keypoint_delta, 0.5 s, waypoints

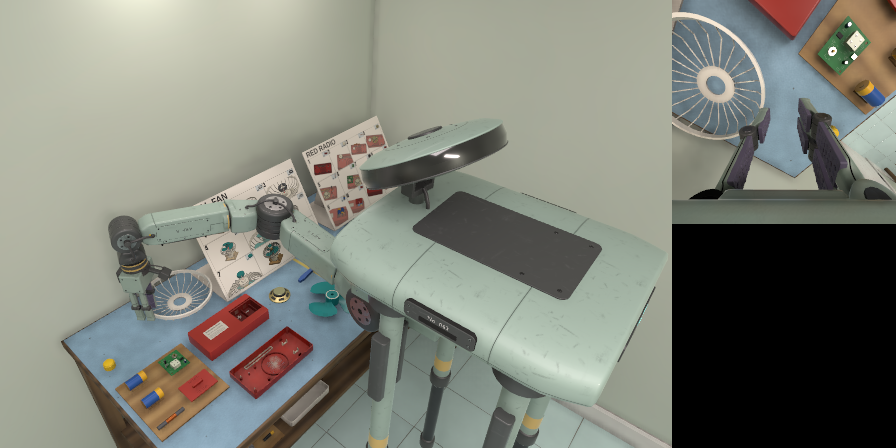R -499 933 916, 0 100 0, -7 0 -100, 36. Base. Camera 1043, 0 58 81, 100 0 0

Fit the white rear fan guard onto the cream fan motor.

R521509534501500500501499500
